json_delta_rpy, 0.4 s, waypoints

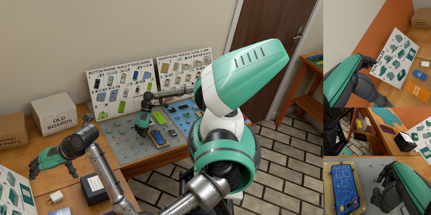R 301 -359 859, -6 4 -100, 18 98 2, 5, tips 17 33 106, 18 61 107, 6 44 74, -10 41 66, -21 39 59. L 530 276 1293, 0 0 -100, -100 0 0, 96, tips 15 12 123, 21 -106 124, 4 -106 125, -13 -107 122, -28 -104 102. Base. Camera 237 854 2098, 0 -76 -64, -99 -8 11

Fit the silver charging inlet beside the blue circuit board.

{"right": {"position": {"x": 39.8, "y": 38.2, "z": -2.0}, "rotation": {"roll": -0.8, "pitch": -2.8, "yaw": -25.8}, "thumb": {"thumb_x": 0.1, "thumb_y": -0.2, "thumb_z": -0.3}, "index": {"index_x": -0.2, "index_y": 0.0, "index_z": -0.3}, "middle": {"middle_x": 0.0, "middle_y": -0.3, "middle_z": 0.3}, "ring": {"ring_x": 0.0, "ring_y": 0.2, "ring_z": 0.0}, "little": {"little_x": 0.2, "little_y": 0.0, "little_z": 0.1}}, "left": {"position": {"x": 0.0, "y": 0.1, "z": 0.0}}, "base": {"forward": 0.0, "left": 0.2, "turn_left": 0.0}}
